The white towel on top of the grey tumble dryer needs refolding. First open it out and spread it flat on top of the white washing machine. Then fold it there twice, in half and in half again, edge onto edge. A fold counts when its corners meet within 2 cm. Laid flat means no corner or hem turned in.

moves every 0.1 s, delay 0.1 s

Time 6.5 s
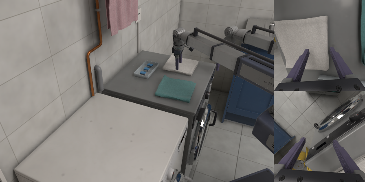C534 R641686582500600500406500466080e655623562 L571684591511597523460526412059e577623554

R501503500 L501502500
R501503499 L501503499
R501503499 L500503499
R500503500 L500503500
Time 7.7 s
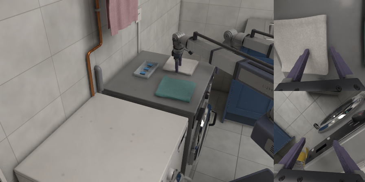C534 R641692582500600500406500466080e655629562 L571690591511597523460526412059e577629554

R501504499 L501504499
R501505499 L501504499
R501505500 L501504500
R500505500 L500504500
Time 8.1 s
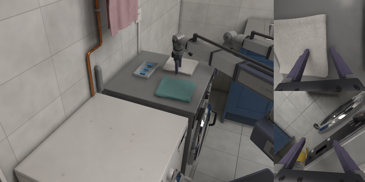C534 R641694582500600500406500466080e655631562 L571692590511597523460526412059e577631554

R500504500 L500504500
R500504499 L500504499
R500499500e500499500 L500499500e500499499
L499499501500500500503
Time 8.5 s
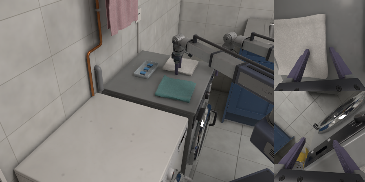C534 R641695582500600500406500466080e655633562 L571693590510597523460525412057e577633555

hold
hold
hold
L498499500501500500460
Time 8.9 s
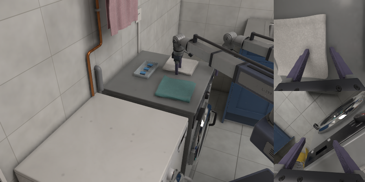C534 R641695582500600500406500466080e655633562 L571693591510597522460524412059e577633555

L498499500501500500460
L498499500501500500460
hold
hold
L500498500500500500490
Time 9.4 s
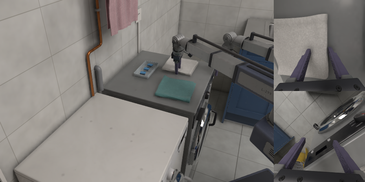C534 R640695582500600500406500466080e655633562 L570693591510597523460525412041e577633555

L501498499500500500490
L501498499500500500490
L500499499500500500490
L500499500500500500490
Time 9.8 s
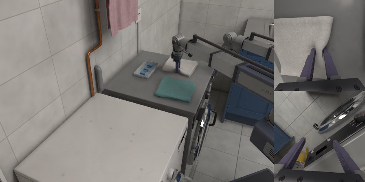C534 R641695582500600500406500466080e655633562 L570693591510597523460525412018e577633555

L500499500499500500493
L501499500499500500493
L501499500500500500494
L500499500500500500494
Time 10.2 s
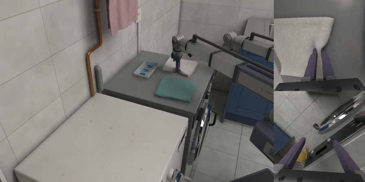C534 R641695582500600500406500466080e655632562 L570693591510597522460525412011e576632555

L500498500502500499495
L501494501508500497500
L502488502514500494500
L503480503520500491500
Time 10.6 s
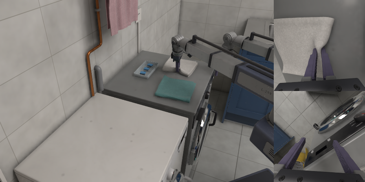C534 R641695582500600500406500466080e655633562 L570692591513595529461532414011e576633553

L503473504523500489500
L504467505525500488500
L504463506525500489500
L504459507525500489500
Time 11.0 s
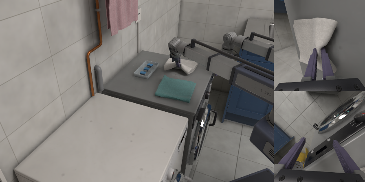C534 R641695582500600500406500466080e655633562 L571682593526579556467562429011e571633539

L505455508524500488500
L505451510525500488500
L505448510525500489500
L504446508525500489500
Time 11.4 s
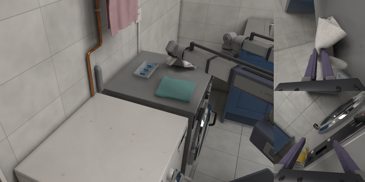C534 R641695582500600500406500466080e655632562 L573662597536547580480588457010e567632527

L502444501524500488500
L494443485524500488500
L486447467522500490500
L479459452517501493500
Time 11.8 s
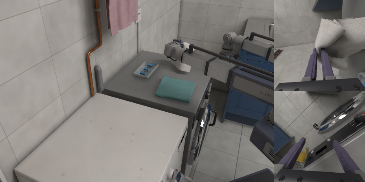C534 R640695582500600500406500466080e655632562 L571642592541514590494599487010e563632517

L476471444511501495500
L474482439507501497500
L473490437
L473494438502500499500
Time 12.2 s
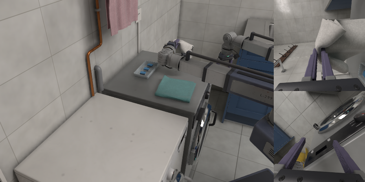C534 R641695582500600500406500466080e655632562 L560634567542502591499600498010e554632496

L473496438
L474497438
L473499437
L473501437499501500500
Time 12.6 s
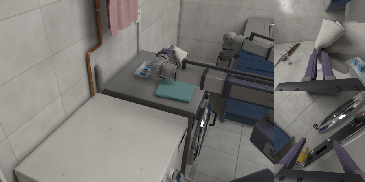C534 R640695582500600500406500466080e655632562 L549634541541501591499600499010e546632474

L473503438498501501500
L473505438497500501500
L473507438496500502500
L473510438495501502500
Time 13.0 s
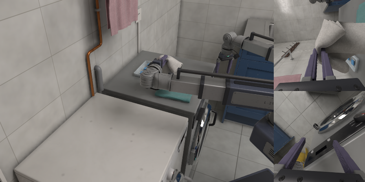C534 R640695582500600500406500466080e655632562 L539636519541505591498600496010e539632458

L472514438494500503500
L473520440493497507500
L474527443490495511500
L475536445486495513500
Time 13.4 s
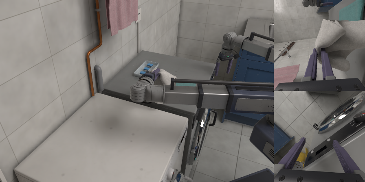C534 R640695582500600500406500466080e655632562 L526644491536517592489598486010e529632432

L476543449482496512500
L478549453477499511500
L480552457474501508500
L482551462473503506500
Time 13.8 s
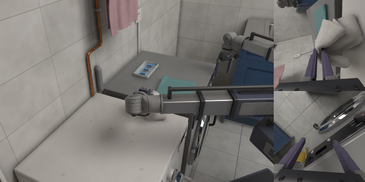C534 R640695582500600500406500466080e655632562 L517662471530547583476588459010e524632420

L484548464472503505500
L483545464473502507500
L482541461473501509500
L481537458474501510500
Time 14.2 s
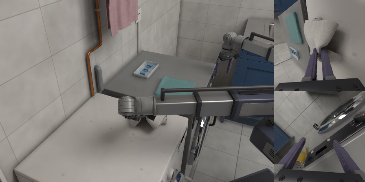C534 R640695582500600500406500466080e655632562 L510680455527576560468565431010e519632419

L481531458476500511500
L484522465481500509500
L489513475486500507500
L495506487492500504500
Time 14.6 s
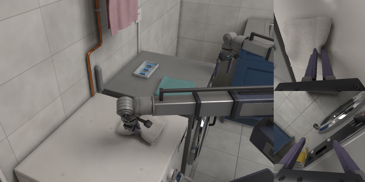C534 R640695582500600500406500466080e655632562 L503690441517591537462541417010e518632419

hold
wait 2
L501499501500500500534
hold
hold
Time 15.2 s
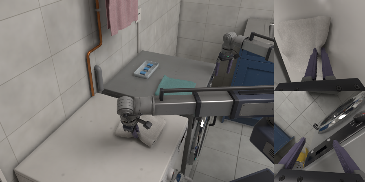C534 R640695582500600500406500466080e655632562 L503690440516592535461539416010e518632419

L501499500
hold
hold
hold
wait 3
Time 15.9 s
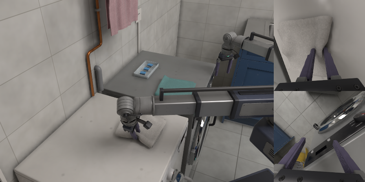C534 R640695582500600500406500466080e655632562 L503691440516592535461539416032e518632419

hold
hold
L501499500500500500503
L498497494501500499500
L493495485503500498506
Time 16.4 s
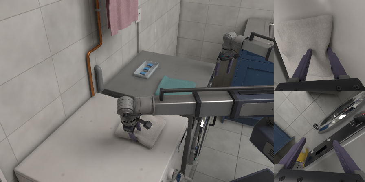C534 R640695582500600500406500466080e655632562 L503691440516592535461538416044e518632419

L490493478505500498500
L490493477506500498500
L493494483
hold
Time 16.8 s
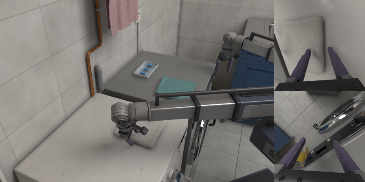C534 R640695582500600500406500466080e655632562 L499689432519590541463545419050e513632410

L501498499500500500500
hold
L501498501
R501498500 L501497501
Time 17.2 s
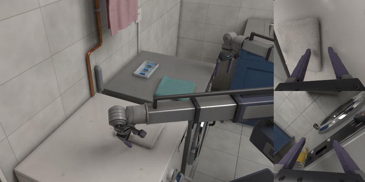C534 R640695582500600500406500466080e655632562 L499688430519589542463546419050e512632407

R501493501e500493500 L501492501e500493500
R501484501e500485500 L501483500e500485500
R501476500e500479500 L501475500e499479499
R501472500e500476500 L501471500e498476498
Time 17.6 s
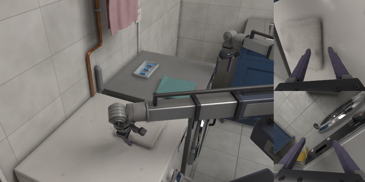C534 R640690582500600500406500466080e655627562 L499683430519589542463546419050e512627407

R501473500e500477500 L501472500e499477499
R501477501e500478500 L501477500e500478501
R501485500e500486500 L501485501e500486501
L501493501
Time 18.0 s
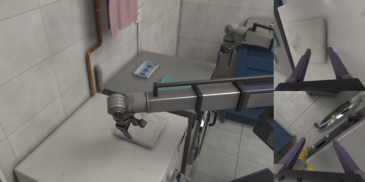C534 R640681582500600500406500466080e655618562 L499674430519589542463546419050e512618407

hold
hold
hold
R501499501
R499499499500500500497 L502498501
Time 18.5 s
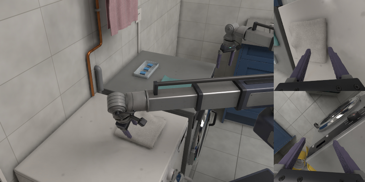C534 R640681582500600500406500466080e655618562 L499674430519589542463546419050e512618407

R489499488497501501500 L507501506498500501500
R477499475494502503493 L513503511495500502500
R467498465492503504500 L519505516493500503500
R461497458491503504489 L522506519492500504500
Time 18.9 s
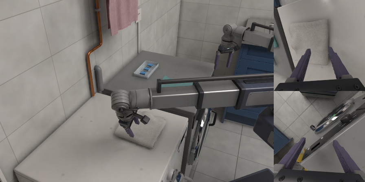C534 R632681573497600493405495469073e650618558 L503676434517591537462540417050e517618413

R458496455490503504500 L524506521491500504500
R458495456490503505495 L524505521492500504500
R457494456489503505500 L524504521492500504500
R457493455489503505496 L524504520492500505500
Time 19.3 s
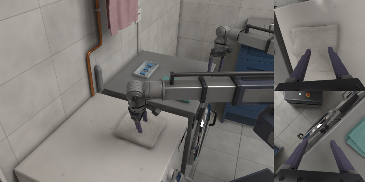C534 R615680555491598480404486474064e638618550 L512679443512596526460528413050e530618426

R458492455489503504500 L523504520491500505500
R459492456490503504496 L523503520491500504500
R458491456490503504500 L524502521492500504500
R458490456489503504496 L524501521492500504500
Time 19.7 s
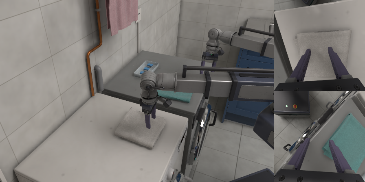C534 R597677536485593467404478481056e626618541 L521681451506599513459515410050e543618439

R459489457489503504500 L523500520492500504500
R460488458490503504500 L522500520492500504500
R467490466491503503500 L519499516493500503500
R477492475493502502500 L514499512495500502500
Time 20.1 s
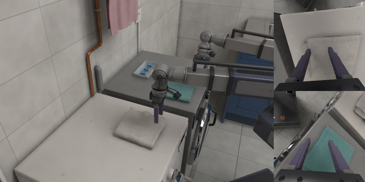C534 R582673521480588456405472487052e617618535 L529681458501600503458503409050e552618449

R488494486 L508499507
R497497495499500501497
R500498500500500501497
R501499501500500501497
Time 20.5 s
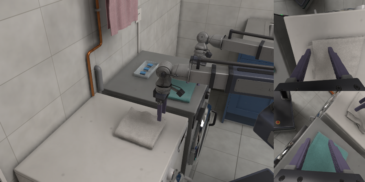C534 R578672515478585453405470490052e612618532 L532681460500600500458500409050e556618453

hold
R501499500500500500497
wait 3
R502499501
L501499501
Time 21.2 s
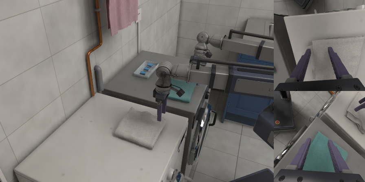C534 R578672515478585453405470490049e613618532 L532681460500600500458500409050e556618453

hold
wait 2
L500499503
L499499504
L499499504
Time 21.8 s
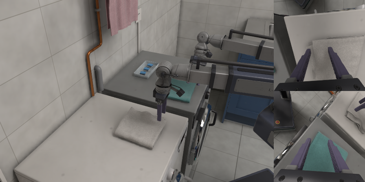C534 R578672516478585453405470490049e613618532 L532681461500600500458500409050e556618454

hold
hold
hold
R501501500 L501501500
R501508500e501509501 L501508500e500509500
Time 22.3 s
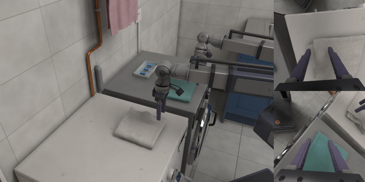C534 R578672516478585453405470490049e613618532 L531681462500600500458500409050e555618455

R501516501e501517501 L501516500e500517500
R501521501e500522500 L501521500e500522500
R501520500e500521500 L501520500e500521500
R501514500e501515500 L501514500e500515500
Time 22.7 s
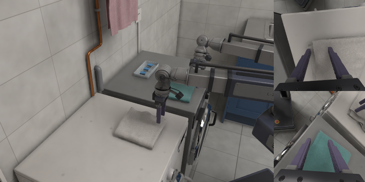C534 R578679516478585453405470490049e613626532 L531688462500600500458500409050e555626454

hold
hold
hold
hold
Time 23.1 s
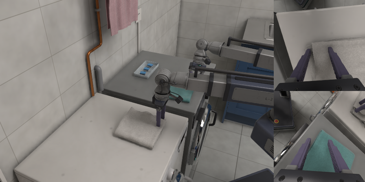C534 R578682516478585452405470490049e613628532 L531691462500600500458500409050e555628454

hold
L501499500500500500460
L501499500500500500460
L501499500500500500460
hold
L501499501500500500460
L501499501500500500490
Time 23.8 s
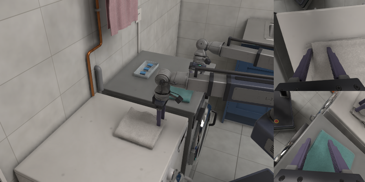C534 R578682516478585453405470490049e613628532 L531691462500600500458500409034e555628454

L501499501500500500490
L501499500500500500490
L501499500500500501494
hold
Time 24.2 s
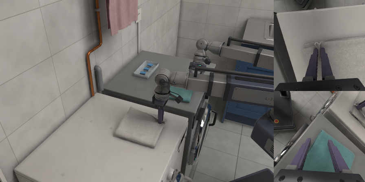C534 R578682516478585453405470490049e613628532 L531691462500600500458500409006e555628454

L501499500500500500500
hold
R500499499 L501499500502500499500
R497499497500501499500 L500498500509500498500
